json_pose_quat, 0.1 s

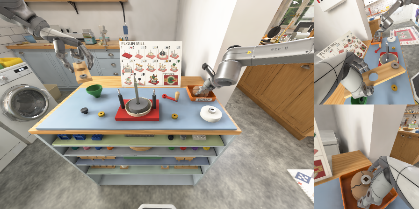R 690 -255 48, 37 36 -86, 70 -71 0, 57, tips 10 0 134, 17 100 136, 7 48 67, -11 47 60. L 577 331 221, -21 -16 -97, -59 81 -1, 43, tips 14 -20 134, 26 -80 135, 7 -80 136, -11 -47 60. Camera 141 2 381, 77 1 -63, 2 -100 0
{"right": {"position": [0.690, -0.255, 0.048], "rotation": [0.100, -0.892, -0.366, -0.246], "gripper": 0.057, "thumb": [0.010, 0.000, 0.134], "index": [0.017, 0.100, 0.136], "middle": [0.007, 0.048, 0.067], "ring": [-0.011, 0.047, 0.060]}, "left": {"position": [0.577, 0.331, 0.221], "rotation": [0.123, 0.304, -0.944, 0.044], "gripper": 0.043, "thumb": [0.014, -0.020, 0.134], "index": [0.026, -0.080, 0.135], "middle": [0.007, -0.080, 0.136], "ring": [-0.011, -0.047, 0.060]}}

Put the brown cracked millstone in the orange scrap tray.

{"right": {"position": [0.689, -0.255, 0.045], "gripper": 0.042, "thumb": [0.011, 0.035, 0.132], "index": [0.018, 0.065, 0.133]}, "left": {"position": [0.576, 0.331, 0.222], "gripper": 0.028, "thumb": [0.016, -0.037, 0.130], "index": [0.025, -0.071, 0.134], "middle": [0.006, -0.071, 0.133]}}
